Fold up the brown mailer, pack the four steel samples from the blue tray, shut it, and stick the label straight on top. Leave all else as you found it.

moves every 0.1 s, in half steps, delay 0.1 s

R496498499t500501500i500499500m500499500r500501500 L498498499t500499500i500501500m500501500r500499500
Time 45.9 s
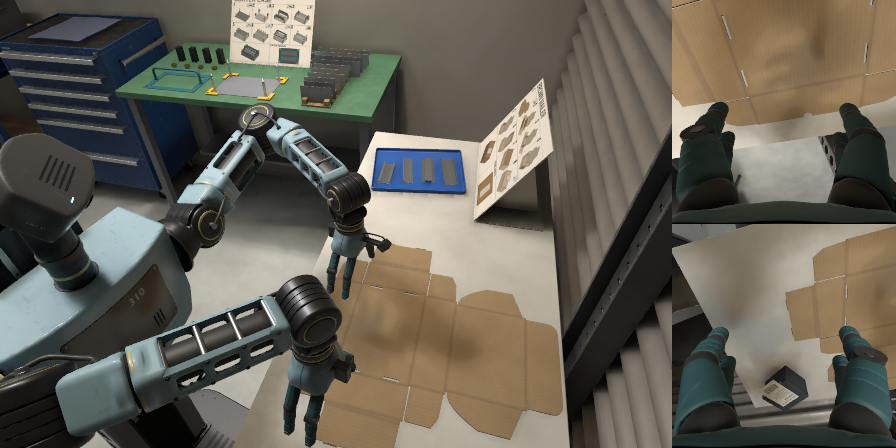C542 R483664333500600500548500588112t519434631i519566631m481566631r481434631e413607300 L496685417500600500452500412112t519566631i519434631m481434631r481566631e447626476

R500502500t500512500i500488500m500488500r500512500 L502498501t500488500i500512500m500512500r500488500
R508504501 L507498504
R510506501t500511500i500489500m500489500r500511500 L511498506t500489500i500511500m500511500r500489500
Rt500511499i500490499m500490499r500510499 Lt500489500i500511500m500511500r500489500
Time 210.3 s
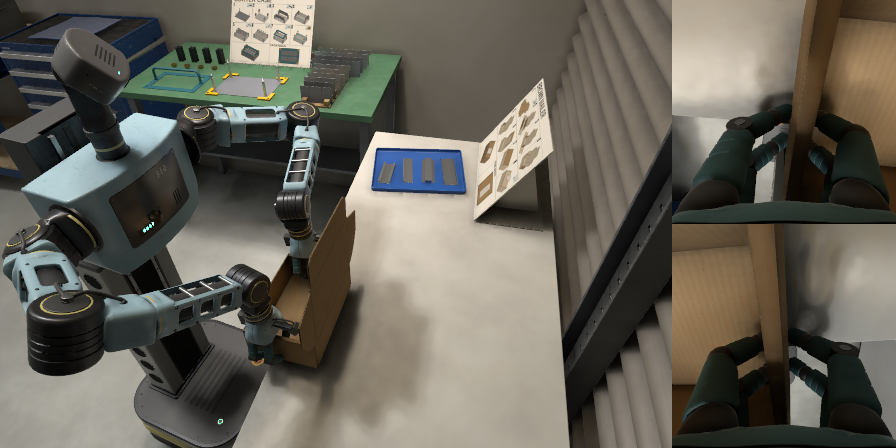C542 R452712382509599496465500406004t518489627i519509628m481511627r481491627e397622337 L470714443510599497478500403003t518522629i519503628m481500628r481519629e465648521

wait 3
R498498499
L499498502
R498490499 L497490501
R498476499 L497476501
R498462499e489478496 L497464501
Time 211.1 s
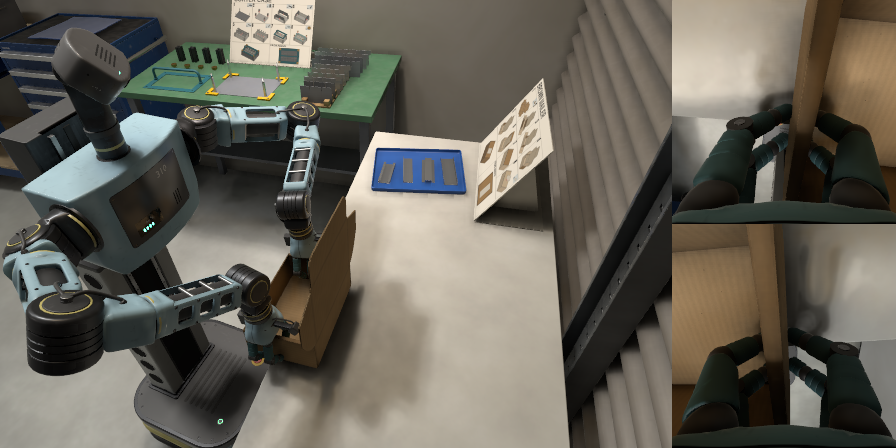C542 R452711382509599496465500406003t518489627i519509628m481511627r481491627e397621337 L470713444510599497478500403003t518522629i519503628m481500628r481519629e465648521

R498456499e490476499 L497458501
R498462499 L498464499
hold
L500490500
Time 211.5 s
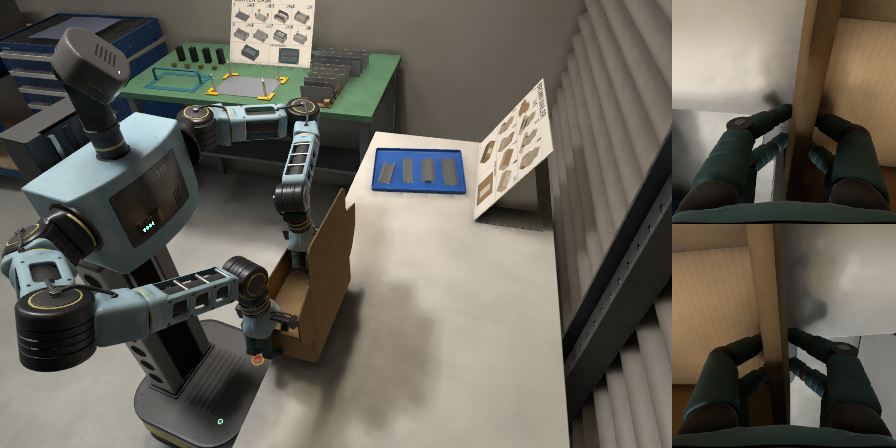C542 R452705382510599496465500406003t518489627i519509628m481511627r481491627e395618337 L470707444511599497478500403003t518522629i519503628m481500628r481519629e465645521

hold
hold
hold
Rt500515492m500474485r500526483
B505504501
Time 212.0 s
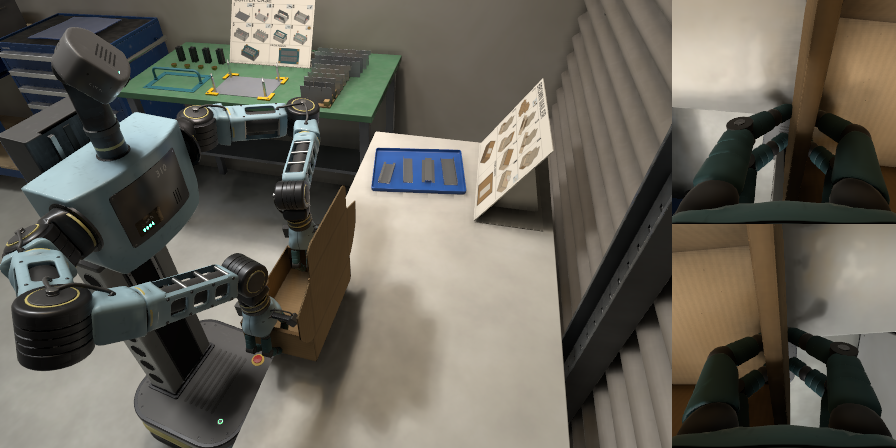C542 R452704382509599496465500407003t518489627i519509628m481511627r481491627e395618337 L470706443510599497478500403003t518522629i519503628m481500628r481519629e465645521

B515511503
B525520506
B535527508
Li500528477m500530475 B542533510
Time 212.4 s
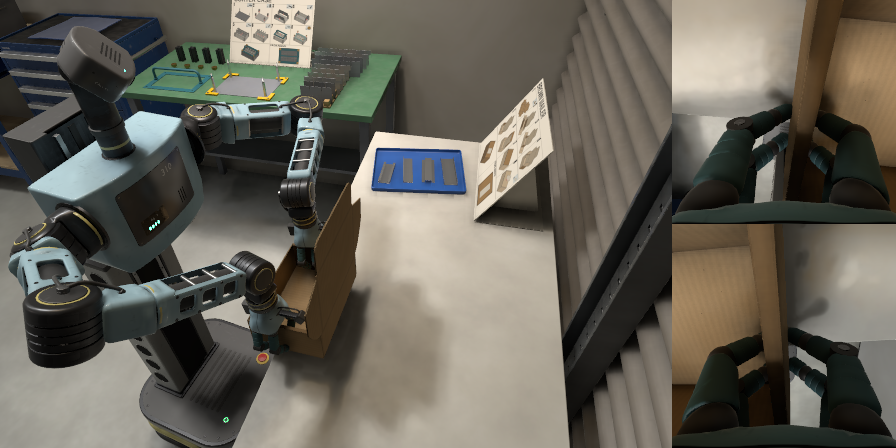C542 R461704385510599497466500406003t518489627i519509628m481511627r481491627e408618341 L478706446511599498479500402003t518522629i519503628m481500628r481519629e476645525

B548538511
B551540512
B553541512
B551540512
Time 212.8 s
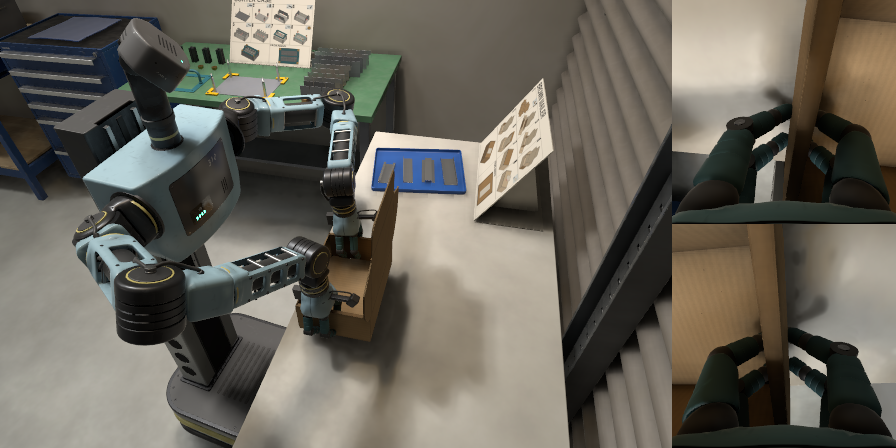C542 R488704395510599497469500405003t518489627i519509628m481511627r481491627e437618349 L504706457511599498482500402003t518522629i519503628m481500628r481519629e498645536

B548538511
B542533510
B534526508
B524519506
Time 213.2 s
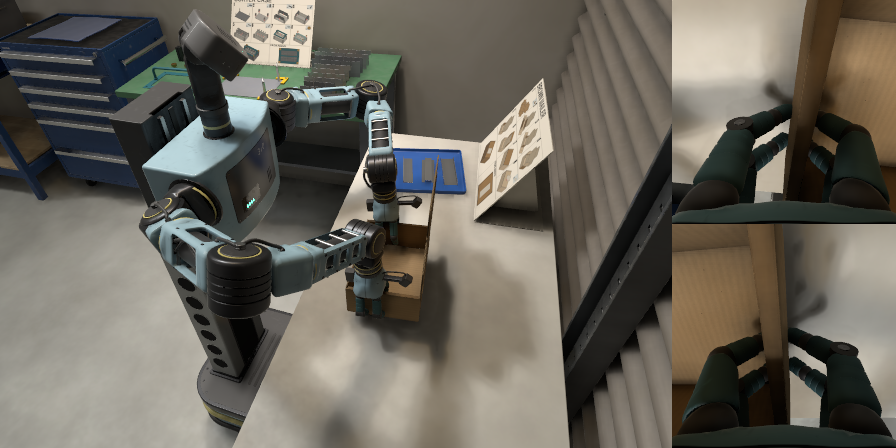C542 R513704406509600497472500404003t518489627i519509628m481511627r481491627e462618357 L527707468510599498485500401003t518522629i519503628m481500628r481519629e517645546

B514511503
hold
hold
Lt501480493m500530474
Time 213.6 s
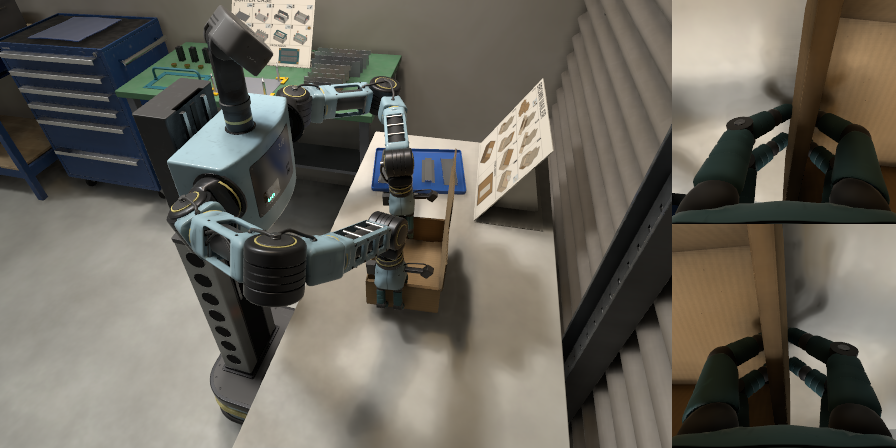C542 R520704409509599497472500404003t518489627i519509628m481511627r481491627e466617358 L533706471510599498486500401003t518522629i519503628m481500628r481519629e522645548

hold
Rm500475486r500527483
hold
hold
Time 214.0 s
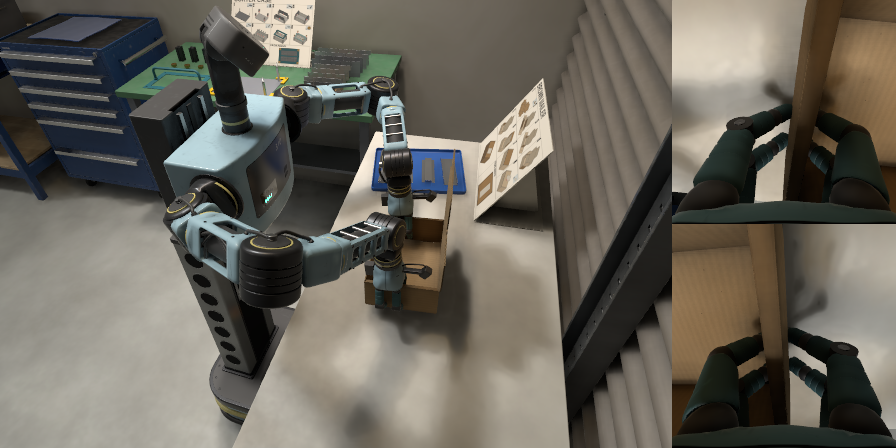C542 R519704408510599497472500404003t518489627i519509628m481511628r481491627e467618359 L533706471511599498486500401003t519522629i519503628m481500628r481519629e521645548

L496498501
hold
hold
hold
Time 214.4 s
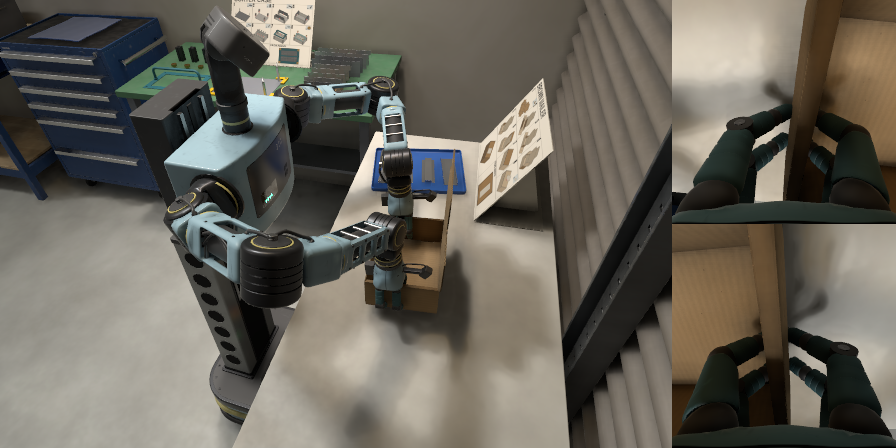C542 R519704408510599497472500404003t518489627i519509628m481511628r481492627e466618359 L532706471511599498486500401003t519522629i519503628m481500628r481519629e521645548

R498506525500494500500 L489504522500494500500
R499512550500488500500 L478508543500490500500
R501518563501484498500 L471514560500486500500
R500522559501486498500 L471516560501486503500t500480493m500531473
R499528542501490496500 L477522545501488503500
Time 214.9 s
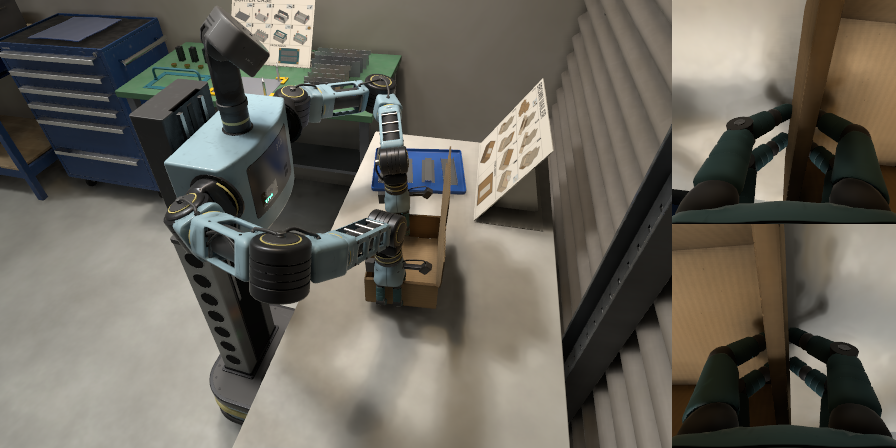C542 R519706413509600497477499403003t518490627i519510628m481511628r481492627e470619362 L530707476511599498490500401003t519522629i519503628m481500628r481519629e519645553

R499534523 L485528527
R499538510 L492532512
R499536502501498498500 L494532505
R497526501 L497524501
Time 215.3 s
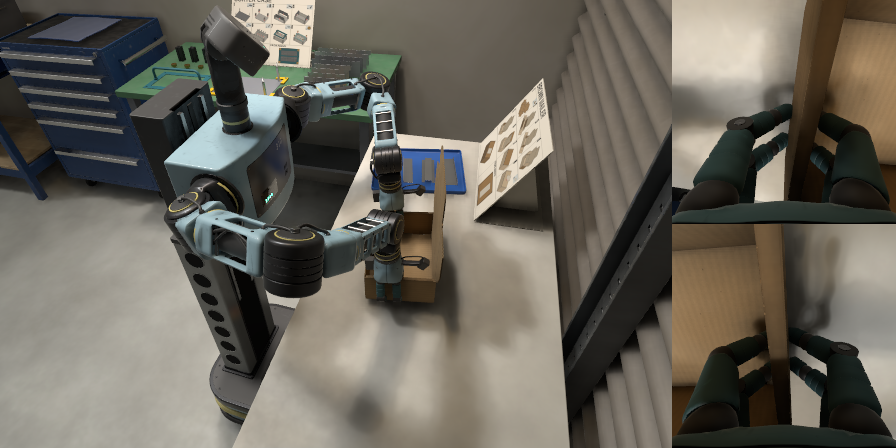C542 R520712419510600498481500402003t518490627i519510628m481511628r481492627e474622365 L527712482511599499494500400003t518522629i519503628m481500628r481519629e515647558

hold
hold
hold
hold
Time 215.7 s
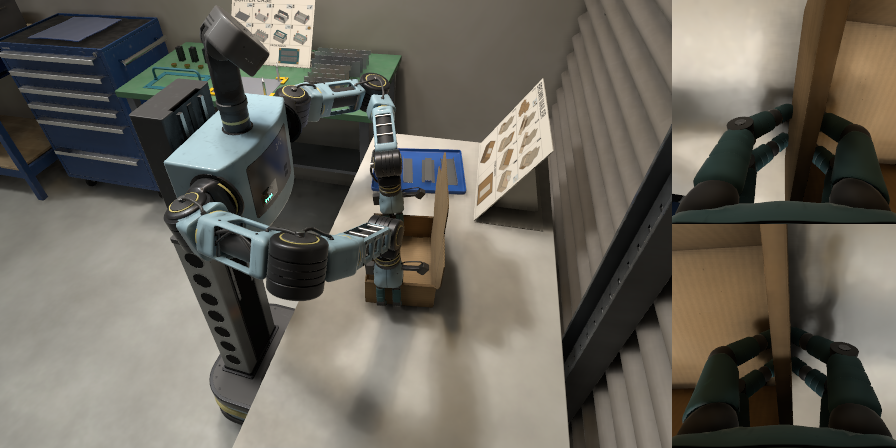C542 R520715419509600498481500402003t518490627i519510629m481511628r481492627e475623366 L527714482510599499494500400003t518523629i519504628m481500628r481519629e515647558

Rt500511494i500480488m500479490r500520488 L496506499t500484495i500521484m500524481r500476489
Rt500504498i500493496m500493497r500507496 L497506497t500495499i500508496m500509495r500492498
Rt500499500i500501500m500501500r500499500 L497506495t500501500i500499500m500499500r500501500
Rt500497500i500503500m500503500r500497500 L496506492t500503500i500497500m500497500r500503500
Rt500495501i500504500m500504500r500495501 L496506492t500505500i500495500m500496500r500505500
Rt500488503i500512501m500510501r500487503 L497504491t500509501i500478501m500478501r500509501
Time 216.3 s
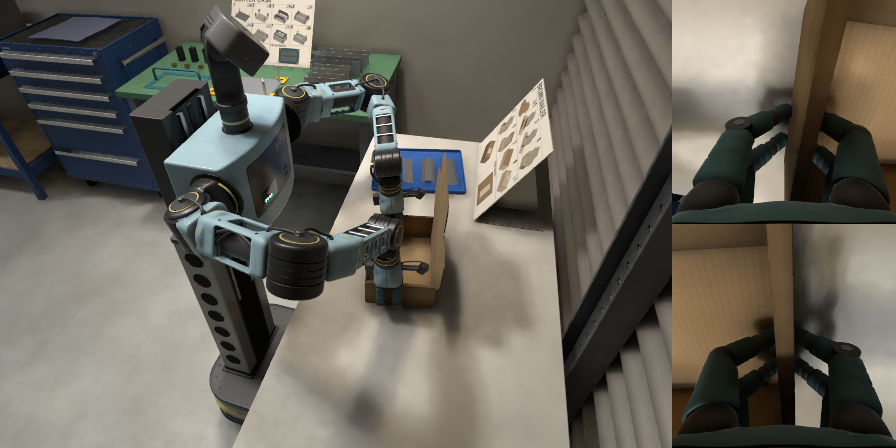C542 R520715419510599498481500402009t518488627i519514629m481515629r481490627e475623366 L527714482510599499495500400009t518525630i519500629m481497629r481522629e516648557

Rt500489503i500514501m500512502r500486503 L496500492t500506501i500469501m500473501r500507501
Rt500491503i500510501m500509502r500489503 L496500492t500501501i500475501m500478501r500502501
Rt500495502i500504501r500493502 Lt500495501i500488501m500491501r500498501
Rm500501501 Li500498501m500499501r500498501
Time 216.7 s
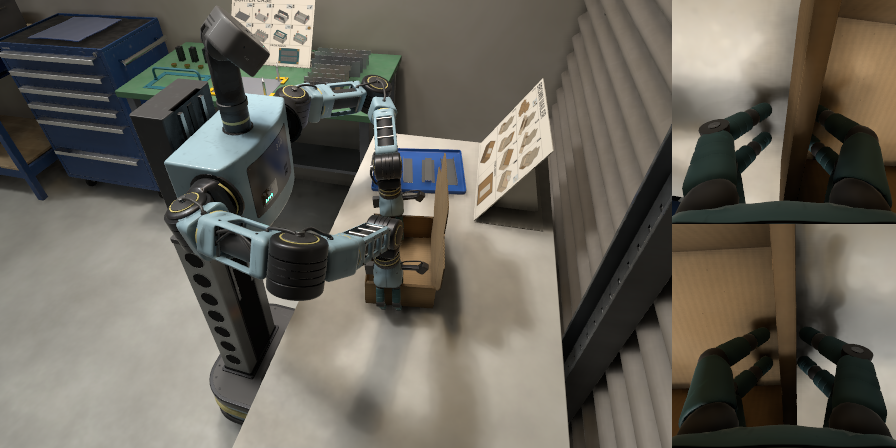C542 R520715419510599498481500402033t518476630i519526630m481525630r481477630e475623366 L527715480510599500495500400041t518531631i519474630m481473630r481528630e516648556

Lt500496500
hold
Lr500499500
Rt500499500
Rr500499500
hold
R498486499502500501500 L500484500497502501500
R499462497505498504500 L501456498496504505500
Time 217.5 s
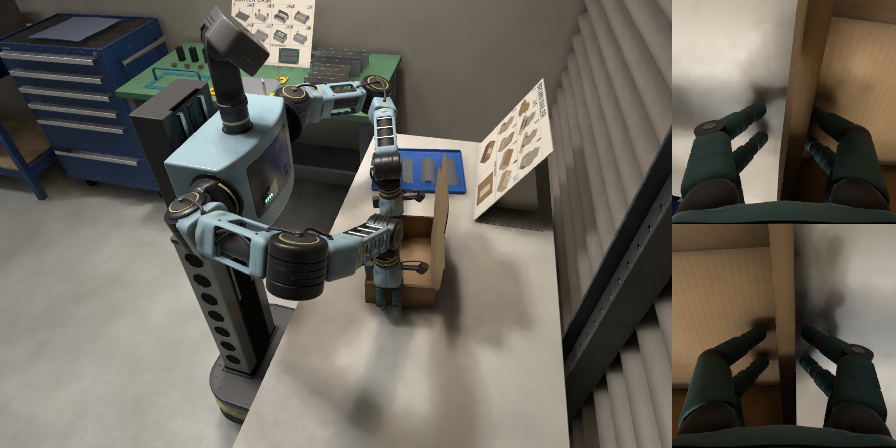C542 R520715419510599498481500402036t518474631i519526631m481526631r481474631e475623366 L527715480510599499495500400036t518526631i519474631m481474631r481526631e516648556

R499426496510496507500 L503418499491508510500
R498394493515492511500 L504386499489512513500
R494380486517492512500e455464465 L507374511489512515500
R492384472518492510500e448468460 L510382528494512513500
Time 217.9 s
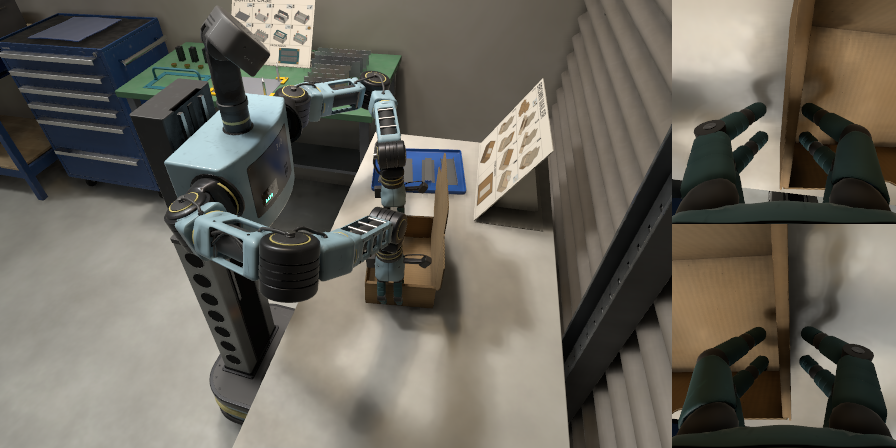C542 R520703418506600504484505401036t518474631i519526631m481526631r481474631e469619361 L528702480505600494490495401036t518526631i519474631m481474631r481526631e515642560

R485398449518494508500 L512400556501508509500
R479412422520496504500 L514418588509506505500
R471424399518498502500 L513436605512502502500
R465430380519500500500 L510450600513500500500
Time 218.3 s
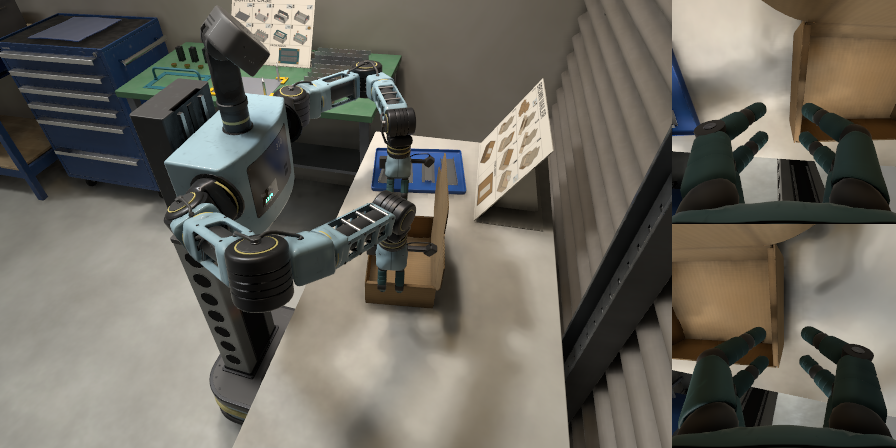C542 R518686410503599515486515402036t518474631i519526631m481526631r481474631e456616351 L530686490500600494486494401036t518526631i519474631m481474631r481526631e508637568

R465440384517500499500 L508466576511500499500
R471452401515500498500 L503480543
R480468431
R489484461506500502500
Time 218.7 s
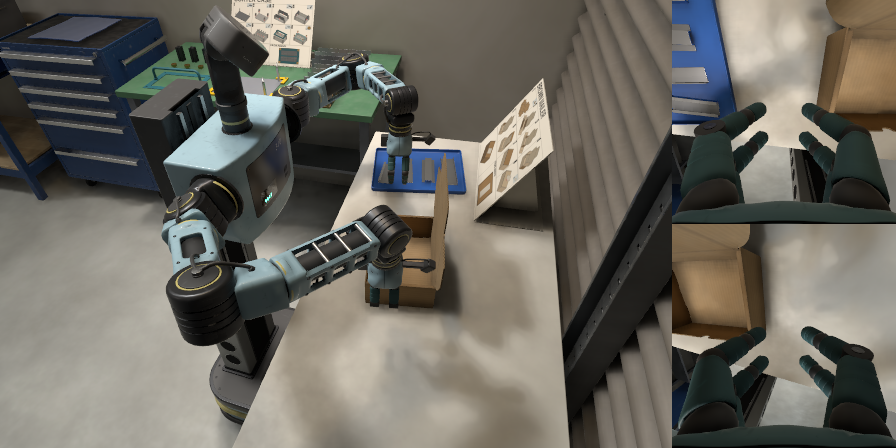C542 R513677394504597523487524404036t518474631i519526631m481526631r481474631e444619345 L531680501500600499486499401036t518526631i519474631m481474631r481526631e503636572

hold
R497498497
hold
hold
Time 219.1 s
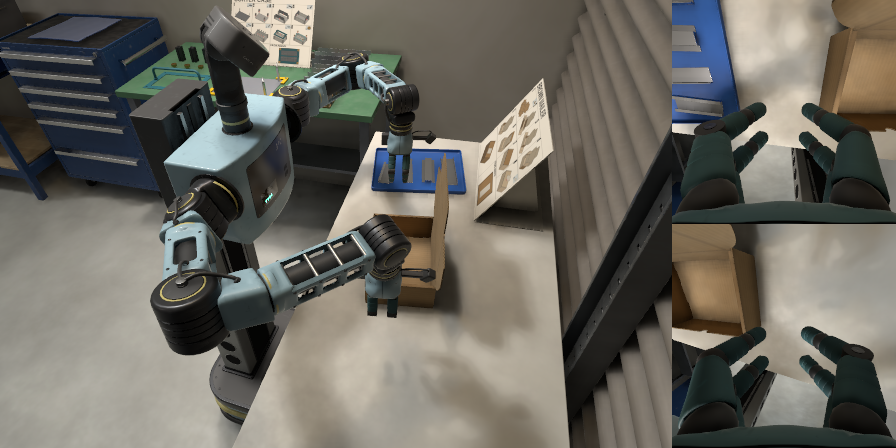C542 R512675389503596526487526404036t518474631i519526631m481526631r481474631e440620343 L531680502500600500486500401036t518526631i519474631m481474631r481526631e503636572

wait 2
Lt500502501i500498501m500498501r500503501
Lt500512503i500488503m500488503r500512503
Lt500526503i500474503m500474503r500526503
Lt500533500i500466500m500466500r500534500
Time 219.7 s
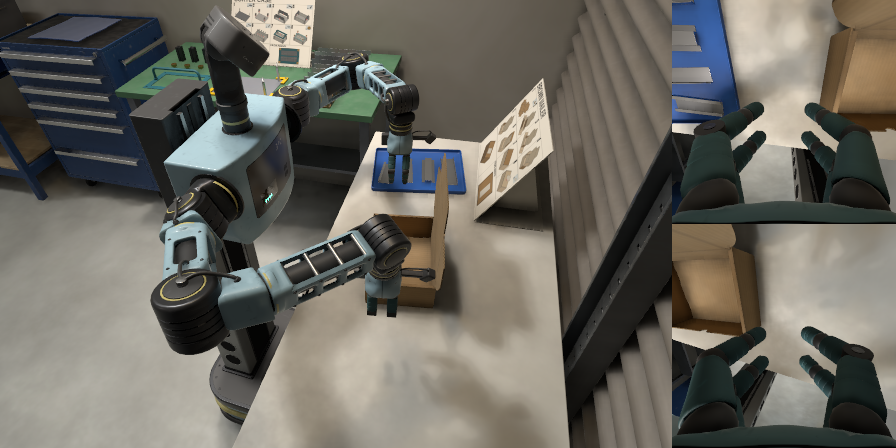C542 R512675389503597526487526404036t518474631i519526631m481526631r481474631e440620343 L531680502500600500486500401058t518538634i519464634m481464634r481536634e503636572

Lt500528497i500470497m500470497r500530497
hold
hold
hold
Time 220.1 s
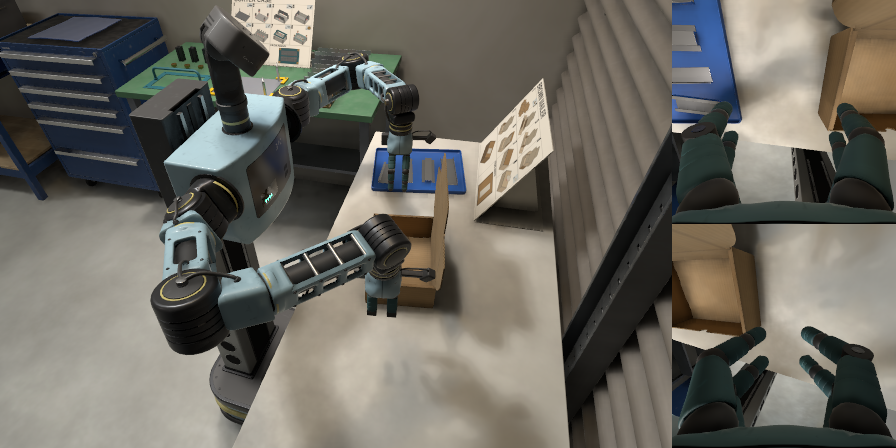C542 R512675389503597526487526404036t518474631i519526631m481526631r481474631e440620343 L531680502500600500486500401112t518565631i519436632m481436632r481564632e503636572

hold
L512506514500486500500t500488500i500512500m500512500r500488500
L528514532500472500500
L548524553500452500500t500489500i500511500m500511500r500488500
L564532569500436500500t500490499i500510499m500510499r500489499
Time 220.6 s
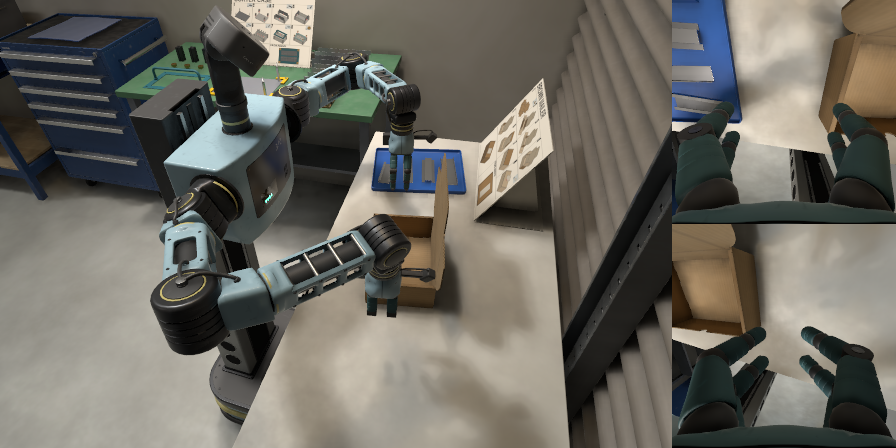C542 R512675389503597526487526404036t518474631i519526631m481526631r481474631e440620343 L533681503500600500492500400098t518556632i519442632m481442632r481557632e502636573

L577538581500424500500t500489497i500511499m500511499r500489498
L582542587501418498500t500489493i500511495m500511495r500489493
L585542590503416499500t500487486i500513488m500513488r500486486
L585542590503416499500t500494491i500507491m500507491r500494491
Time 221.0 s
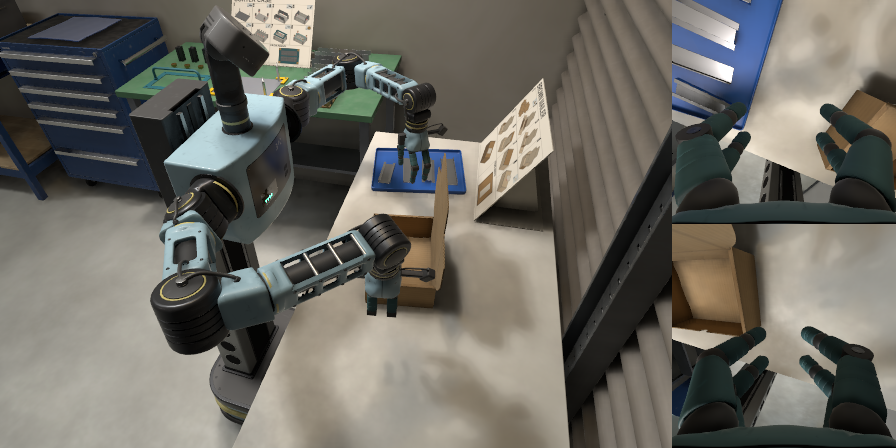C542 R512675389503597526487526404036t518474631i519526631m481526631r481474631e440620343 L547688517499600499536500407069t518542627i519457629m481456629r481542628e498637576

L585542590503416499500t500495493i500505492m500505492r500495492
L585544590501416498500t500500499i500502497m500502497r500500499
L585542590501416496500t500495499i500508499m500508499r500492498e515502492
L583542589501416496500t500498498i500503496m500503496r500498497
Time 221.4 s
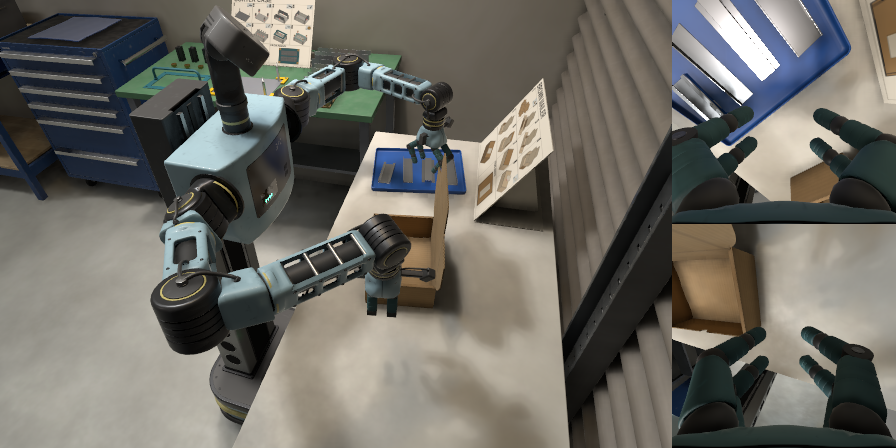C542 R512675389503597526487526404036t518474631i519526631m481526631r481474631e440620343 L561695531498600499574501433056t518535618i519464620m481464620r481536619e499639576

L582540587503418497500t500495499i500507499m500507499r500493498
L577538583503422497500t500491496i500513495m500513495r500487495
L564532569503434497500t500501499i500499498m500499498r500501499
L549524551503450497500t500504500r500505500
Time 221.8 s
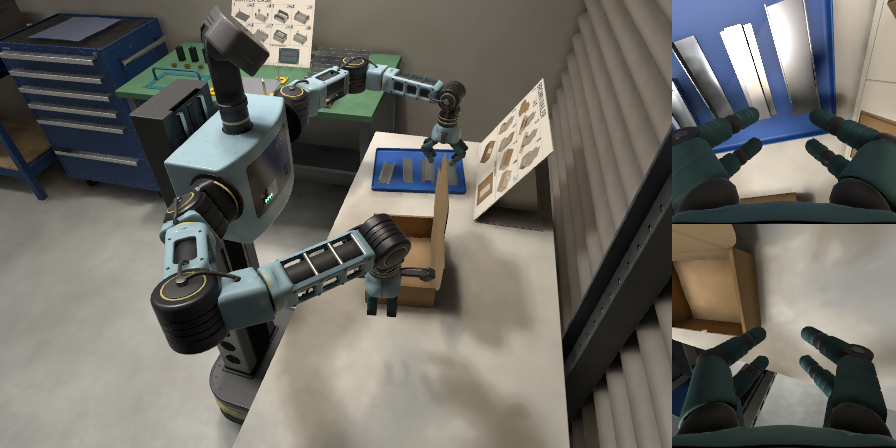C542 R512675389503597526487526404036t518474631i519526631m481526631r481474631e440620343 L573701544499600499595501468042t518530617i519471618m481471618r481529617e502639573

L530512531501470496500i500492500m500492500
L514504515501486498500
hold
hold
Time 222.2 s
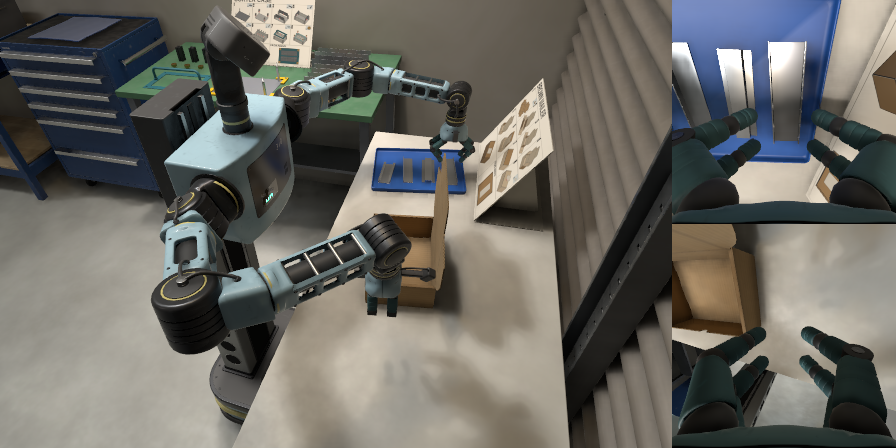C542 R512675389503597526487526404036t518474631i519526631m481526631r481474631e440620343 L579704551500600499599500490050t518533617i519467617m481467617r481533617e506641570

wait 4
L497496497
hold
hold
hold
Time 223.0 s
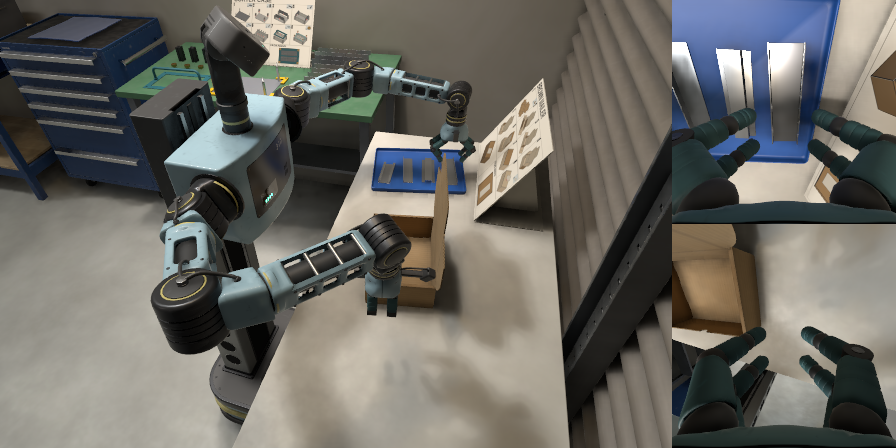C542 R512675389503597526487526404036t518474631i519526631m481526631r481474631e440620343 L579704551500600500600500490051t518533617i519466617m481466617r481533617e506641570

L497524510
L498550518
L500566521
L499566516
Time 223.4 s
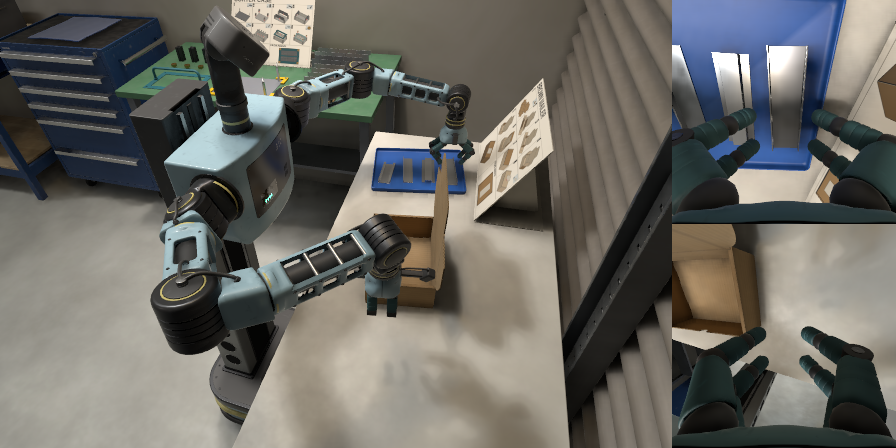C542 R512675389503597526487526404036t518474631i519526631m481526631r481474631e440620343 L580710553500600500599500490051t518533617i519466617m481466617r481534617e506642570

L499560510
L496552505
L497534501
L498518499
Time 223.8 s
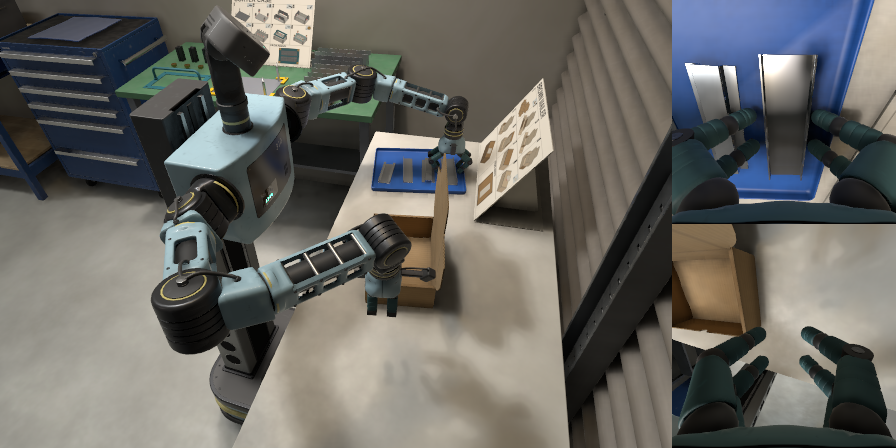C542 R512675389503597526487526404036t518474631i519526631m481526631r481474631e440620343 L580719554500600500599500490050t518533616i519467617m481467617r481533616e507645568

R498500499
hold
Lt501501501
hold
L497512501t500490493i500510493m500510493r500490493
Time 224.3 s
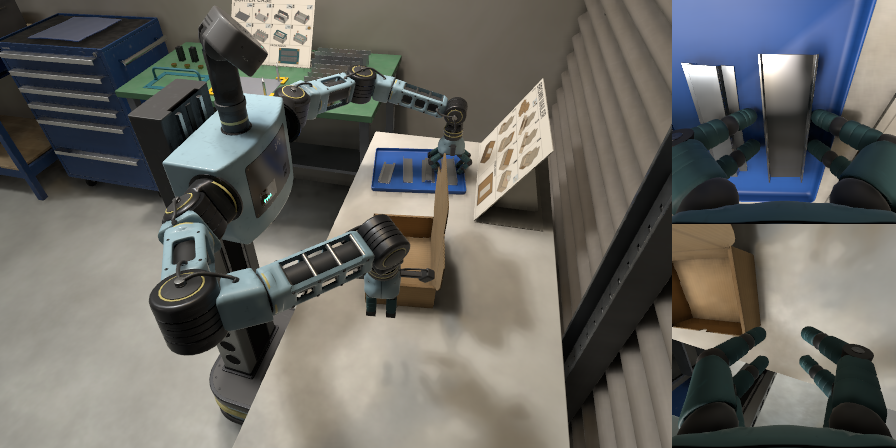C542 R511675389503597526487526404036t518474631i519526631m481526631r481474631e440620343 L580719554500600500599500490050t519533616i519467616m481467616r481533616e507645568

Lt500493498i500511497m500510497r500489497
Lt500487495i500520492m500520492r500480492
Lt500485492i500524487m500524487r500476487
L496494501
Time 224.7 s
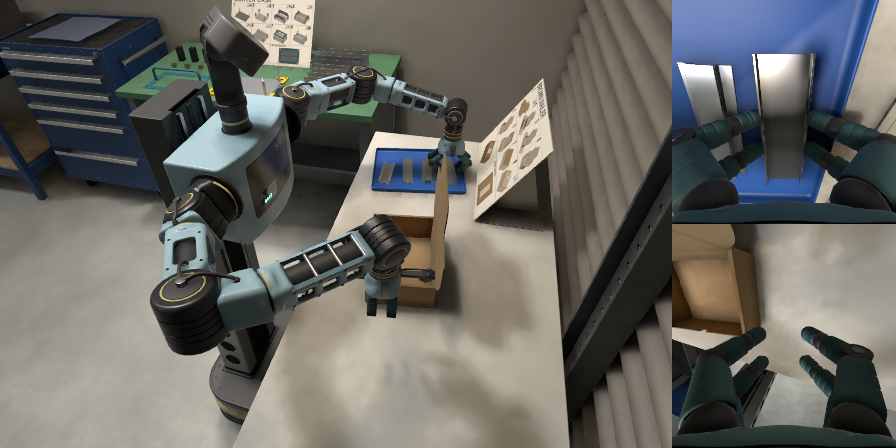C542 R511675389503597526487526404036t518474631i519526631m481526631r481474631e440620343 L580719554500600500599500490038t519527613i519473613m481473613r481527613e507645568

L497474501t500485492m500522487
L493452496500502500500
L486432485500506500500t500486493
L467418464500514500500
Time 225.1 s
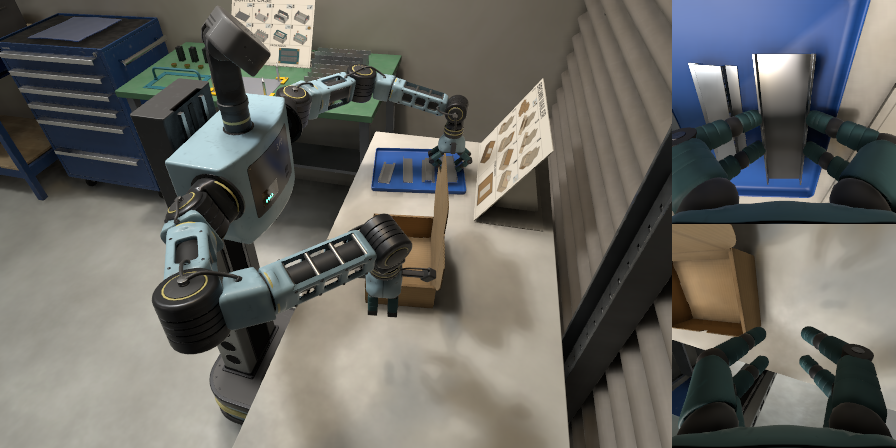C542 R512675390503597526486526404036t518474631i519526631m481526631r481474631e440620343 L579714553500600500599500489037t519527612i519473613m481474613r481527613e505643570

L448408439500524500500
L427404414500538500500
L410410392500548500500
L394428376499558502500
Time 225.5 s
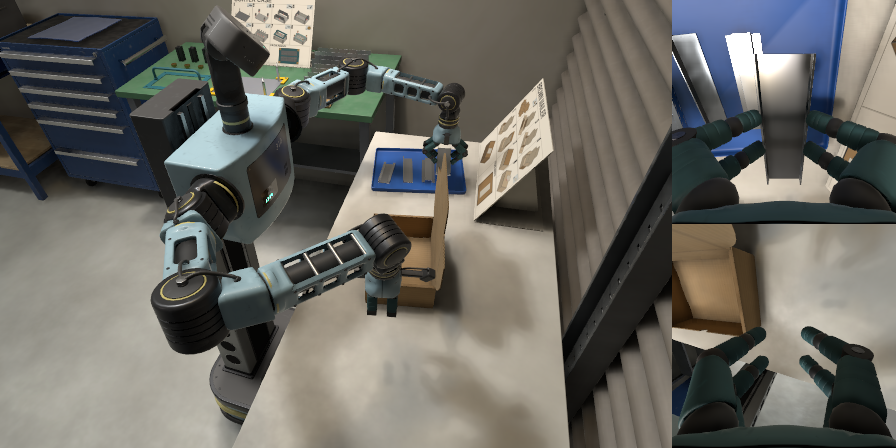C542 R512675389503597526486526404036t518474631i519526631m481526631r481474631e440620343 L569700542501600500596499472037t519527612i519473613m481474613r481527613e500639575

L385452365499564502500
L381476360499568502500
L379490357499570502500e518496491
L383496352499566504500
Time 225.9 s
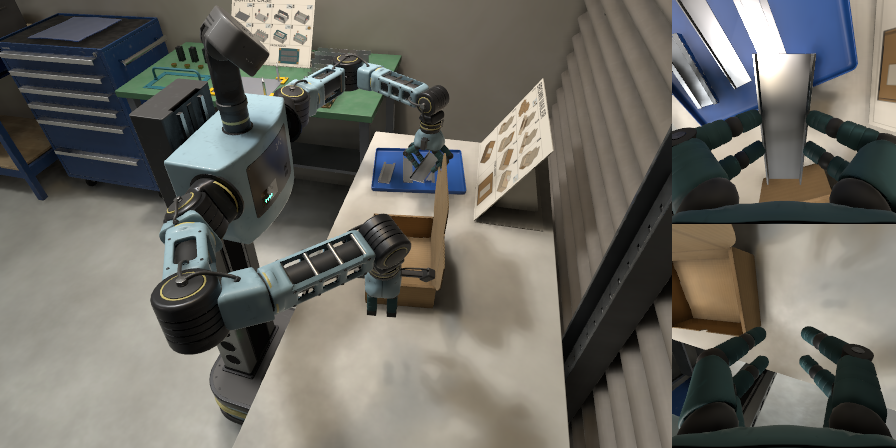C542 R512675389503597526486526404036t518474631i519526631m481526631r481474631e440620343 L551694520502600501579499439037t519527612i519473613m481474613r481527613e499638576

L391498346499558504500
L411498338499544504500
L433498328499528502500
L452498319e605514367
